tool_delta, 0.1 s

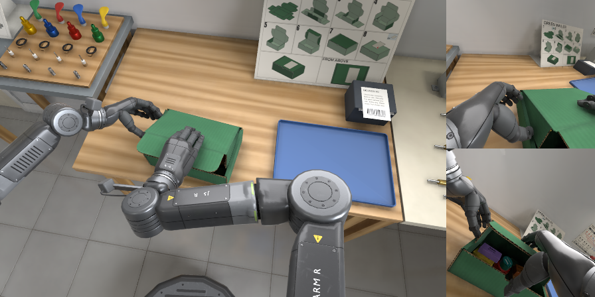R -112 614 305, 13 88 45, 25 -47 85, 96, tips 15 -9 124, 21 104 125, 4 103 125, -12 103 122, -27 99 105. L -208 643 411, 69 70 -18, -20 -5 -98, 61, tips 16 -8 124, 21 -85 125, 4 -84 126, -13 -84 122, -27 -87 109. Base. Camera 1528, -1 89 46, 100 1 0

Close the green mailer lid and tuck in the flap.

R499493496507498500499t500496499i500503499m500504500r500504500l499506497 L497500501498500504495t492495499i500500500m500500500r500500500l500500500 B500500500
